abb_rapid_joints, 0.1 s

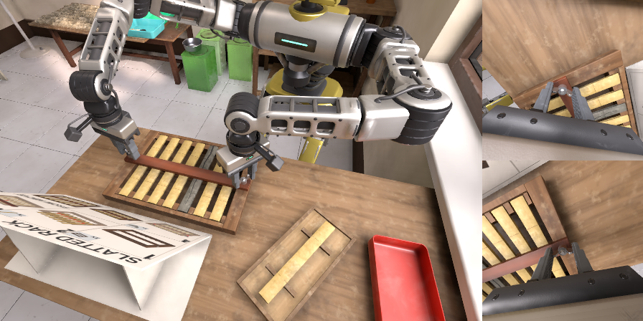R joints -62 143 44 76 -60 70 21, 530 -293 60, 0 0 -100, 6 -100 0, 37. L joints 97 18 -96 88 -83 86 -47, 456 31 61, 0 0 -100, 90 -45 0, 37. Torso joints 280. Base. Camera 754 202 553, -54 -32 -77, -49 87 -2
T_ROB_R: MoveAbsJ [-61.7,142.7,43.6,76.3,-60.1,70.1,21.1], vmax, fine, tool0;
T_ROB_R: g_MoveTo 36.6;
T_ROB_L: MoveAbsJ [96.5,17.8,-95.6,88.0,-83.5,86.4,-46.8], vmax, fine, tool0;
T_ROB_L: g_MoveTo 36.6;
Set_torso [279.6];
Set_base [0.0,0.0,0.0];

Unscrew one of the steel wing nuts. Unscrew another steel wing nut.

T_ROB_R: MoveAbsJ [-63.4,141.0,47.5,76.5,-63.1,72.1,-5.3], vmax, fine, tool0;
T_ROB_R: g_MoveTo 33.6;
T_ROB_L: MoveAbsJ [97.2,17.9,-96.3,88.2,-82.9,85.9,-19.7], vmax, fine, tool0;
T_ROB_L: g_MoveTo 33.6;
Set_torso [278.3];
Set_base [0.0,-0.1,0.0];
